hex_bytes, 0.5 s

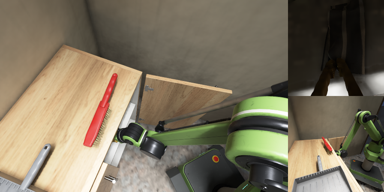R -125 902 170, -54 84 8, 37 15 92, 2. Camera 1384, 8 90 44, 100 -9 0

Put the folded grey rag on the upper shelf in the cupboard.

7C581085B6147B079EF87
